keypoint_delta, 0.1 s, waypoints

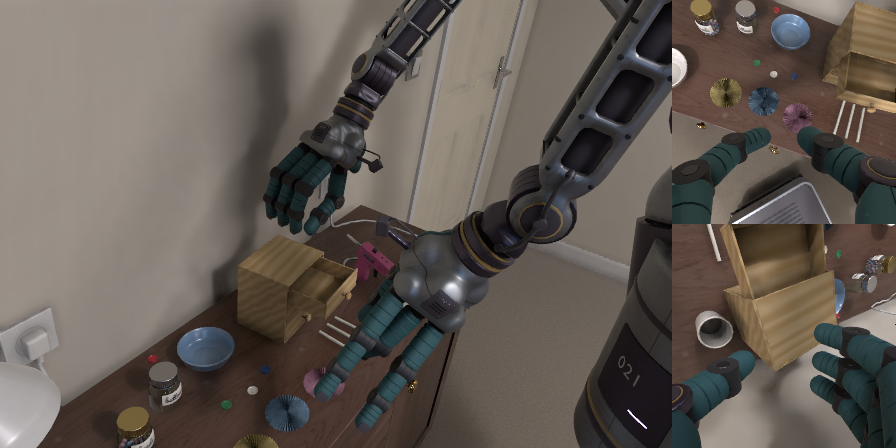R -20 590 1006, -38 84 -39, -56 -54 -63, 70, tips 0 -51 231, 37 48 234, 0 48 234, -37 47 234. L 107 575 658, -50 83 24, 27 -12 96, 32, tips 0 31 232, 37 -160 210, 0 -29 235, -37 -160 210. Camera 799, 5 51 86, 99 -10 0

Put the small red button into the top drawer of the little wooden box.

R501501501500500497501498498t500500500i500500500m500499500r500500500 L487484443486503473498497479t500500500i500496496m500500500r500496496
